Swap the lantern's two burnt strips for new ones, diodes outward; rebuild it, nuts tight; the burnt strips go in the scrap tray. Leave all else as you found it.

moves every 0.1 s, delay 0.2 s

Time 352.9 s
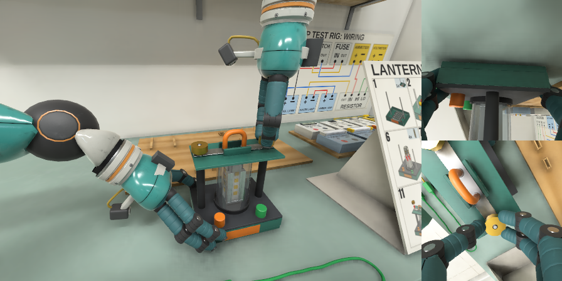C524 R518525314500600500538500592016t500484645i512516646m488518647e584436294 L493558308570570517476500597103t500562646i512441647m488441646e397497252 E484524

R502503499499515500500
hold
hold
R502502499 Lt500471500i500524500m500525501
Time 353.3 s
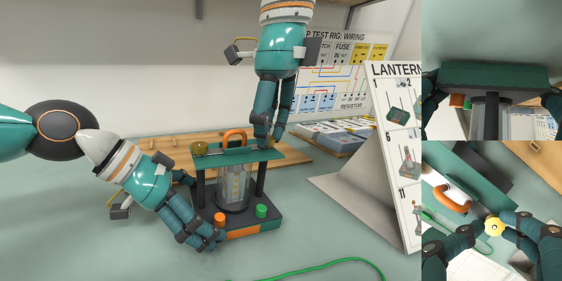C524 R518525314499600500557500582017t500483645i512517646m488519647e584436294 L493558308570570517476500597103t500562646i512441647m488441646e397497252 E484524

R502500499t500514494i500489496m500487495 Lt500490501i500508501m500508501
R503490499t500502498i500499499m500497498 Lt500501500i500499500m500499500
R505480501500501500500t500493500i500506500m500504499 L499498500t500502500i500498500m500498500
R510471507t500492501i500509501m500507500 L492490498t500503500i500497500m500498500
R517469513t500493501 L485483495t500503500i500497500m500497500
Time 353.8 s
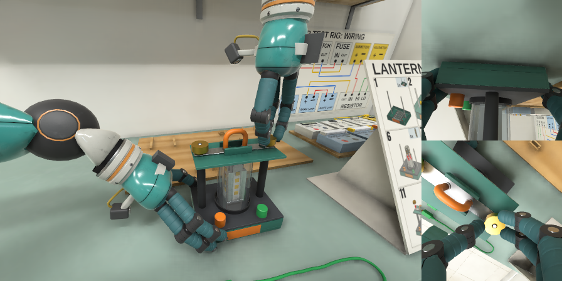C524 R519524313500600499557501582017t500483645i512516646m488517647e584436294 L493558308570570517476500597107t500564645i512439647m488439646e397496251 E484524

R526480520e518495489 L482479494t500510500i500488500m500490500
R535487528e520500490 L482478495500500499500t500510500m500489500
R538489530t500499500e519503491 L481472496t500507500
R535490526 L481469495500500500500
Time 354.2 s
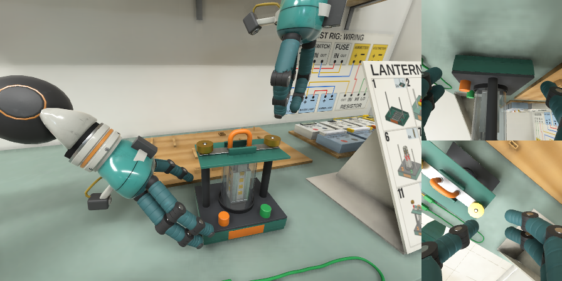C524 R528513321499600500558500582031t500476646i512524647m488524647e591432290 L487551306569570518475500597123t500571646i512430647m488431646e392492249 E484524

R525492519 L481467494
R515497512 L481468494
R507499506 L483471496
R502499502 L488478497e492485492
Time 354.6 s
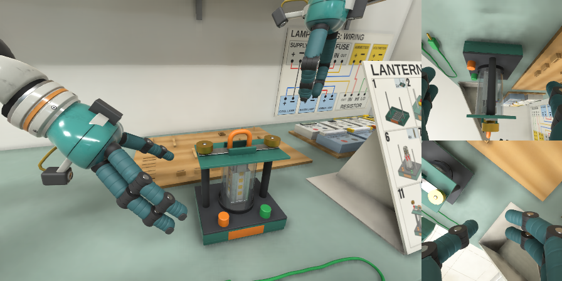C524 R540510331499600500558501582032t500475646i512524647m488524647e598434286 L478537304570569518475500597126t500576645i512426646m488426646e385485244 E484524

L494488499e496490496
L498496500
hold
hold
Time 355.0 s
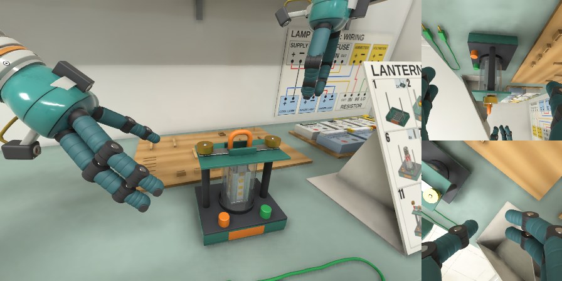C524 R542509331499600500558500581032t500475646i512524647m488524647e599434286 L474529303570569518475500597126t500576645i512426646m488426646e381478240 E484524

hold
hold
hold
hold
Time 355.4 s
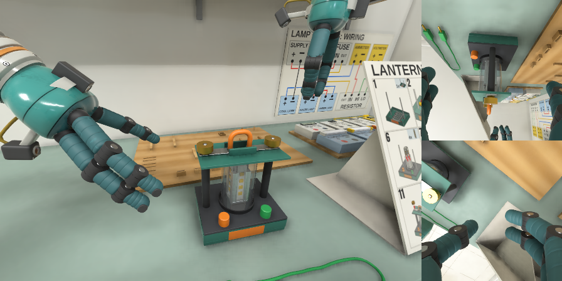C524 R542509331500600500558500581032t500475646i512524647m488524647e599434286 L474529303570569518475500597126t500576645i512426646m488426646e381479240 E484524

hold
hold
hold
hold
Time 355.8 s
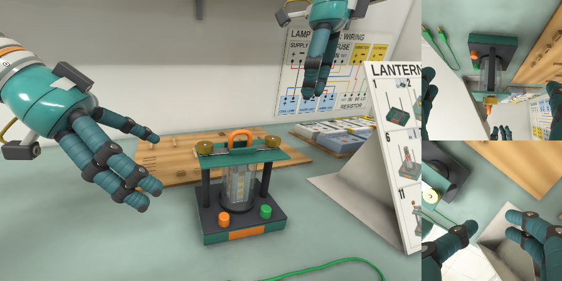C524 R542509331500600500558500581032t500475646i512524647m488524647e599434286 L474529303570569518475500597126t500576645i512426646m488426646e381479240 E484524

done
